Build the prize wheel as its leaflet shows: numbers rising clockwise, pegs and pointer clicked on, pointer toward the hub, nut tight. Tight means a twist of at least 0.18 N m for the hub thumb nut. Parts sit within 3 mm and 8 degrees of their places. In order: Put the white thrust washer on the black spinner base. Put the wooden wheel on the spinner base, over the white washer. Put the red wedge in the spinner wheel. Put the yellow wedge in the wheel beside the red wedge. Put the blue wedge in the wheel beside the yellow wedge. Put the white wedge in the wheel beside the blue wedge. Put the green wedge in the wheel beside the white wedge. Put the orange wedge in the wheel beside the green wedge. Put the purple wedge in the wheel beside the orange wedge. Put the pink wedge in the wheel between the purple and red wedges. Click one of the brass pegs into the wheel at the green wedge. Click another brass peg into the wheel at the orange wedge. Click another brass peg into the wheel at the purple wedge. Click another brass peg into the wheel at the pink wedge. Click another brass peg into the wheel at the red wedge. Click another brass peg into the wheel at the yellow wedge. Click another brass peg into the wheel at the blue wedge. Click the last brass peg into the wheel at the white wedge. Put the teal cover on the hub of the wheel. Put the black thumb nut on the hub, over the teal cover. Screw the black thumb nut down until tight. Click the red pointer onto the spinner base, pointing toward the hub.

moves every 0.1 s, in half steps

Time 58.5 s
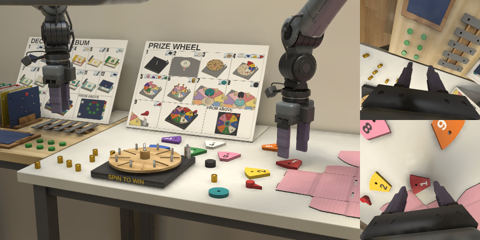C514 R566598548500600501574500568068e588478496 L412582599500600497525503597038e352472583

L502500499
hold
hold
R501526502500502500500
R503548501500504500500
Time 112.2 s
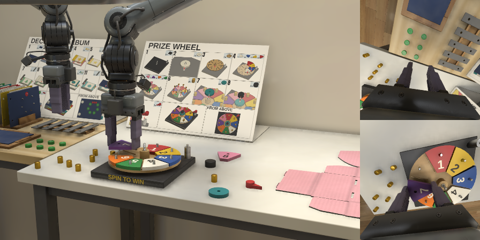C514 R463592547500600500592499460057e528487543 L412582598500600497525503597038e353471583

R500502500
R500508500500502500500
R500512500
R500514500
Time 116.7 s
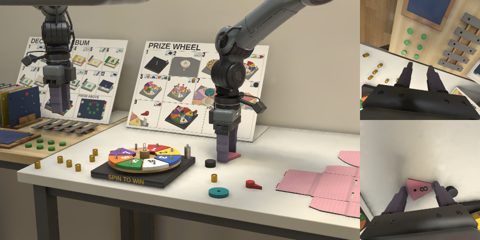C514 R529605562500600499465499407068e569493518 L412582598500600497525503597038e353472583

R499500498500500500460
R500500500500500500460
R500500500500500500460
R500500500500500500460
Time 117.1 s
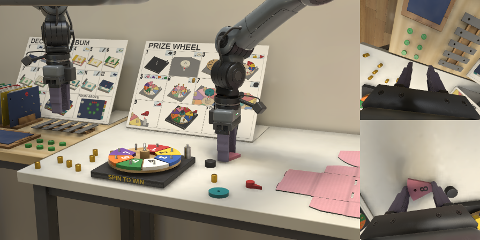C514 R529605562500600499465499407057e569493518 L412582598500600497525503597038e353472583

R500500500500500500490
R500500500500500500490
R500500500500500500490
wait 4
R490468499500496500500
R473436497500492500500
R438422491500480500500
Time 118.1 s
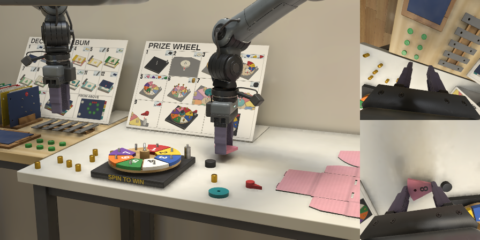C514 R526598562500600499467499405057e570490518 L412582598500600497525503597038e353472583

R400424481500468500500e471464542
R374448476499454498500
R364478475499442498500
R360494475498442501500
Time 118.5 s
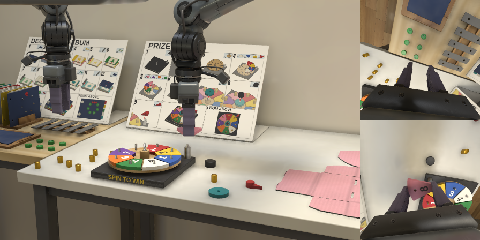C514 R501586558501600499501499400057e559485529 L412582599500600497525503597038e353471583

R366500479498446501500
R387506483500458500500e406510546
R410510486501470502500e422508532
R446516494501484502500
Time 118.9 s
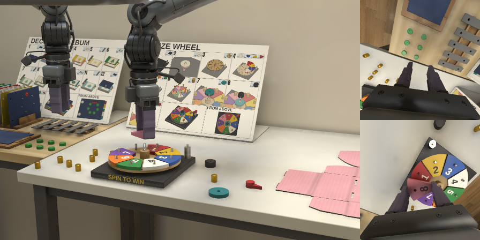C514 R475587554500600499534499406057e539488540 L412582598500600497525503597038e353472583

R480522497500494500500
R496516497
hold
hold
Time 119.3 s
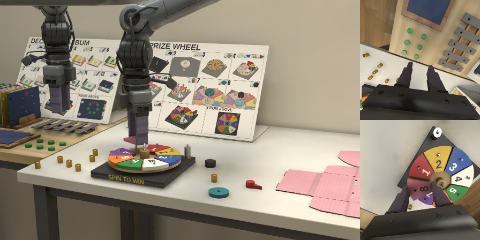C514 R472590553501600499536499407057e536490540 L412582598500600497525503597038e353472583

hold
R497504502500498500500
R495510503
R496514500500498500500
R498516501
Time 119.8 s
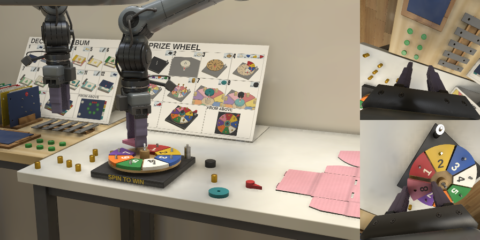C514 R471592554501600499537499407057e535491540 L412582598500600497525503597038e353472583

R500516500
R500514500
R500510500
hold
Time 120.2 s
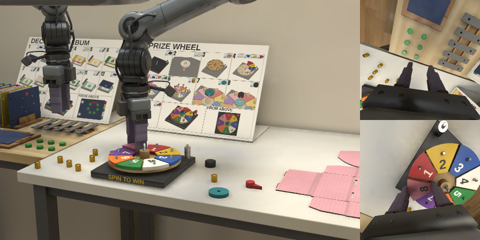C514 R471595554501600499538499407057e534493540 L412582598500600497525503597038e353472583

hold
hold
R501500502500502500500
R501500502500504500514
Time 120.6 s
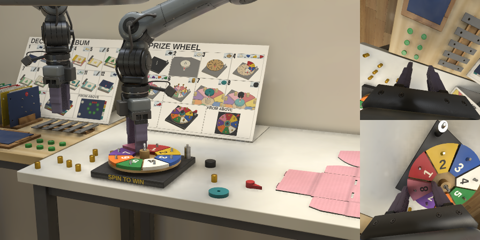C514 R472595554501600499537499407057e534493540 L412582598500600497525503597038e353472583

R500500500500502500509
R500500500
hold
R500496500 L501502497
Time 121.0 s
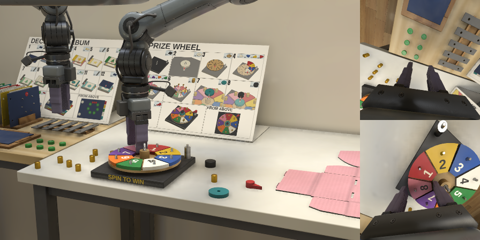C514 R472595554501600499536499407066e534493540 L412582598500600497525503597038e353472583

R502468499 L500508479
R504444500 L498518455500500500491
R514452497500492500500 L494526416
R530472492500482500500 L492528380e488520491
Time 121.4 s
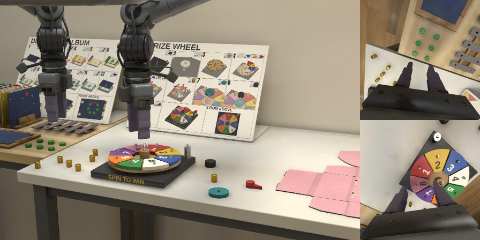C514 R474586554500600499540499409066e538488540 L411587585500600497525503597038e351474582

R558488486500466500500 L492520363e493520492
R586496482500450500500 L494516363e498534492
R615498477500436500500 L492534371e499558487
R635500470500426500500 L491552386
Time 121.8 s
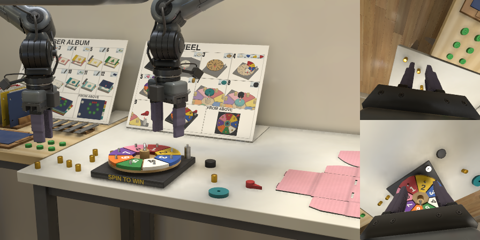C514 R495585549501600500574499433066e554481534 L409593555500600497525503597029e350483580

R641500469500420500500e602450433 L494546421
R639500470500418500500 L497530458
R635500470500418500500 L497514486
R635498468499418498500
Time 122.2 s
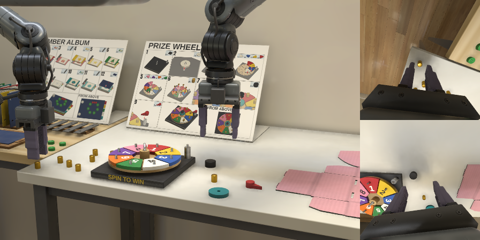C514 R525585542501600500599499489066e575471517 L408599547500600497525503597029e352490579

R637490471499418498500e566454410
R634484473500420500500 L500500500
R621486475500430500500e550482401
R600490478500442500500e542510403
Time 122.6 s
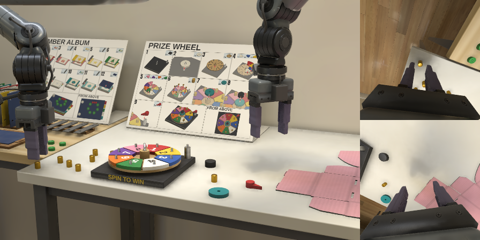C514 R552582536501600501590499544066e589463495 L408599546500600496525503597029e352490579

R570492486500460500500e527516430 L498500501
R542492493499476498500e513514454
R518494499499488498500
hold
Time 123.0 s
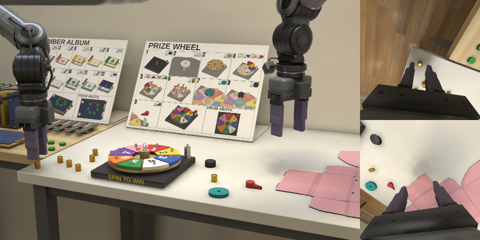C514 R560580535501600501581499558066e593466484 L408599547500600497525503597029e352490579

hold
R500500500
L500504500
L498524501e494516490
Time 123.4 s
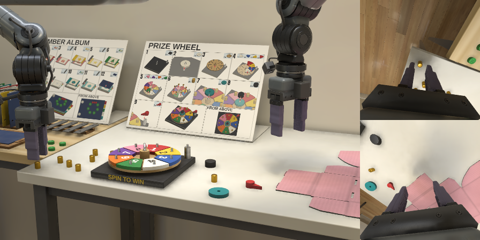C514 R560580535501600501582499558066e593466484 L408600547500600497525503597029e352490579

L497540502e489528481
L497532499
L499514498
L500504500
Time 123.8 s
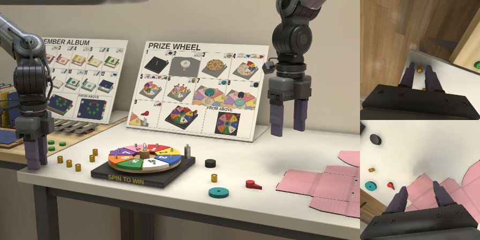C514 R560580535501600501582499558066e593466484 L408606547500600497525503597029e351495576

hold
hold
L500500500500500500471
hold
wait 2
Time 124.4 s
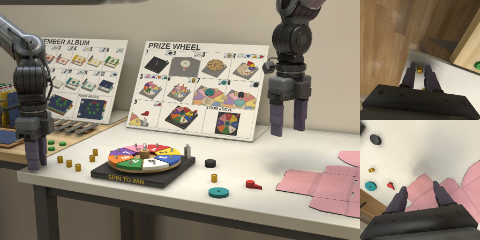C514 R560580535501600501582499558066e593466484 L408606547500600497525503597019e351495576

hold
hold
hold
hold
L518470492
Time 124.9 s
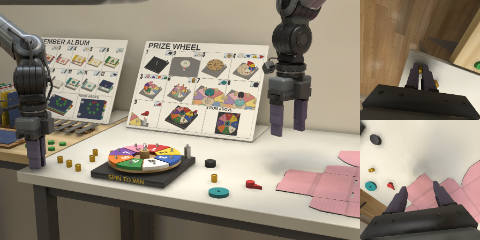C514 R560580535501600501582499558066e593466484 L408605546500600497525503597013e351495576

L541438484500502500500
L571424476500506500500
L598426466498508501500e653516563
L614454459501510502500e693526554
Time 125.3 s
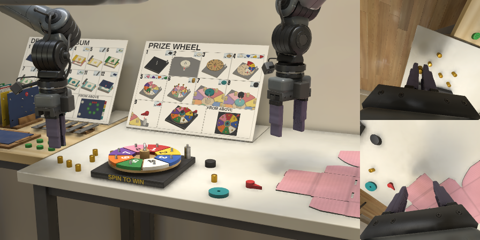C514 R560580535501600501582499558066e593466484 L426590540501600496530503595013e370496585

L622484456501512502500e697534525
L628496451500512500500e697514504
L627498452500512500500e703470494
L617498459500510500500e680448481
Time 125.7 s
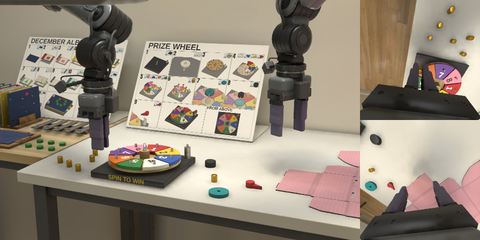C514 R560580535501600500582499558066e593466484 L454589530500600497538503592013e414497588

L603498467500508500500e642448471
L573498475500506500500e591464474
L541500484e545488482
L517508493e514502492
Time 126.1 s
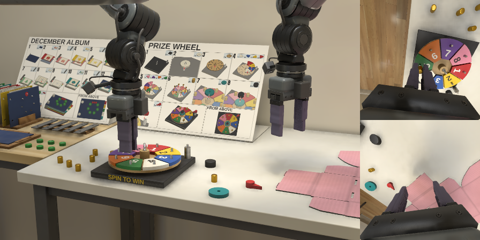C514 R560580535501600501582499558066e593466484 L468589525499600497541503591013e436490582

L506518499
L503516501
hold
hold
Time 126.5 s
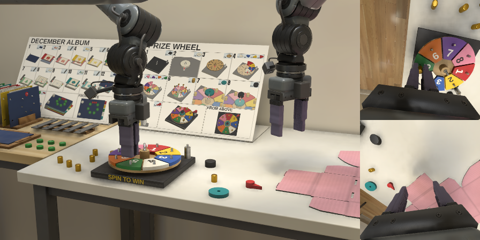C514 R560580535501600501582499558066e593466484 L468591525500600497541503591013e437492582

L498504501
L500510500
L500516500
L499518498
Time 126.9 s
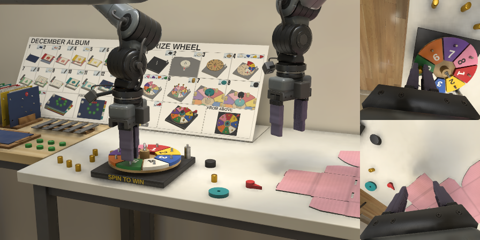C514 R560580535501600501582499558066e593466484 L468594525499600497541503591013e436493581

L498512501
hold
hold
hold
L499508498
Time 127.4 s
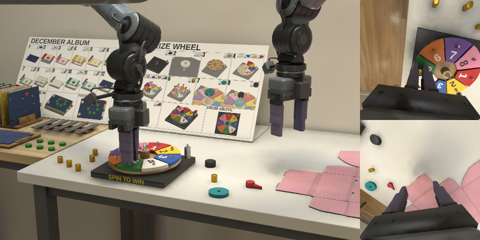C514 R560580535501600501582499558066e593466484 L468595525500600497541503591013e436494581

L499516498
L499520498
L499522498
hold
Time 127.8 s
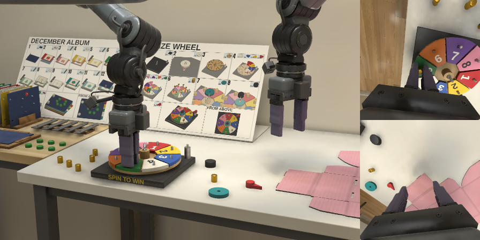C514 R560580535501600501582499558066e593466484 L468597525500600497541503591013e436495581

L499510498498500501500
L499500498
L501488497498498501500
L501488497
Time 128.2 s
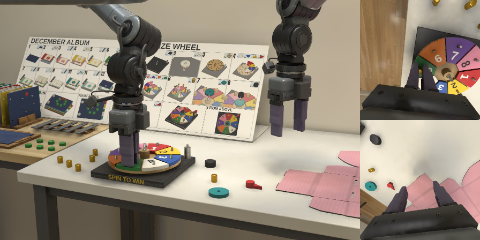C514 R560580535501600501582499558066e593466484 L468596525500600497541503591013e436495581

hold
hold
L499498498500500500516
hold
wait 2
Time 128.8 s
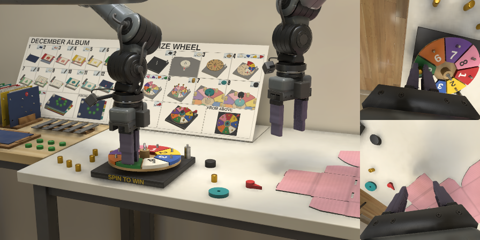C514 R560580535501600501582499558066e593466484 L468596525500600497540503591013e436495581

hold
hold
L500496500
L500476500
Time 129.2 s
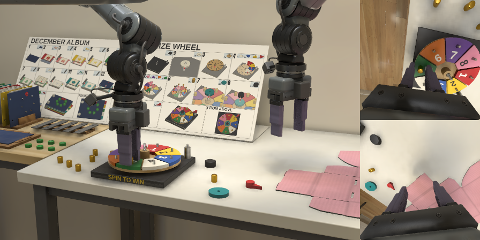C514 R560580535501600501582499558066e593466484 L468595525499600497540503591029e436494581

L497456502500502500500
L482468513500510500500
L457490522500518500500e468478525
L421500540500534500500e435472539
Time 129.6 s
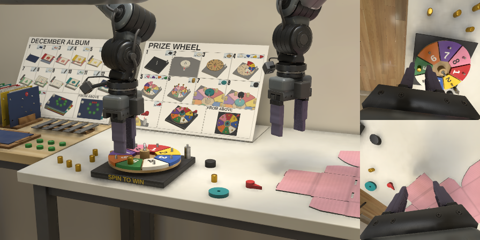C514 R560580535501600501582499558066e593466484 L464589527500600497547503588029e432489585

L392504554500550500500
L385526557500554500500e368494539
L396548552500548500500e342530520
L426546535500534500500e363542501
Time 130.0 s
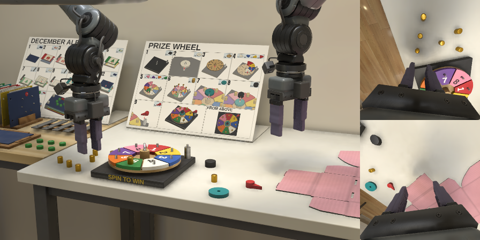C514 R560580535501600501582499558066e593466484 L441594540499600497576503565029e404489592

L458532519500518500500e413534492
L487516510500508500500e459518493
L497504504e489506497
hold
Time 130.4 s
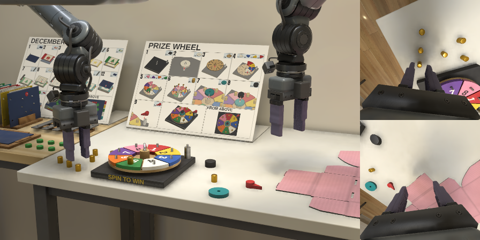C514 R560580535501600501582499558066e593466484 L436599542498600497582503558029e392493591

hold
L497522499e487522489
L497544499e473542481
L496534497e477534483
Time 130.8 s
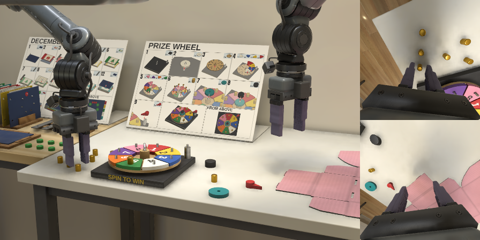C514 R560580535501600501582499558066e593466484 L435604542498600497581504558029e389498589

L499514498e494512494
Le502502499
hold
L500500500500500500471
hold
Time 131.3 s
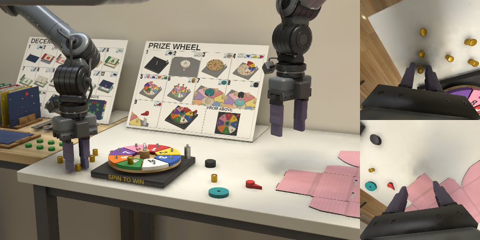C514 R560580535501600501582499558066e593466484 L435605542498600497581503558029e388500588

hold
hold
hold
hold
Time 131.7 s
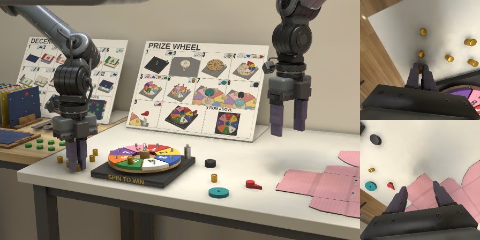C514 R560580535501600501582499558066e593466484 L435605542498600497582503558013e388500588

hold
hold
L510470497500502500500
L523438492500506500500
L552424487500516500500
